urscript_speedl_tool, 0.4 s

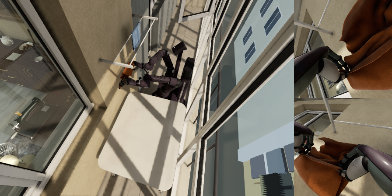R -196 1103 1115, -90 33 -30, -33 -94 -6, 0, tips 13 38 139, 21 46 142, 4 47 141, -13 42 136, -27 44 121. L -256 1103 925, -90 43 -6, 43 90 0, 0, tips 15 -35 140, 23 -46 143, 4 -45 140, -13 -42 136, -27 -44 121. Camera 2304, 0 83 56, 100 0 0

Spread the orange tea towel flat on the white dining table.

speedl(in_tool([0.024, 0.005, 0.089, 0.19, -0.01, 0.01]), a=5) # right
rq_move(255) # right
set_thumb([0.000, 0.000, 0.000]) # right
set_index([0.000, 0.000, 0.000]) # right
set_middle([0.000, 0.000, 0.000]) # right
set_ring([0.000, 0.000, 0.000]) # right
set_little([0.000, 0.000, 0.000]) # right
speedl(in_tool([-0.048, -0.015, 0.079, -0.35, 0.00, 0.05]), a=5) # left
rq_move(255) # left
set_thumb([0.000, 0.000, 0.000]) # left
set_index([0.000, 0.000, 0.000]) # left
set_middle([0.000, 0.000, 0.000]) # left
set_ring([0.000, 0.000, 0.000]) # left
set_little([0.000, 0.000, 0.000]) # left
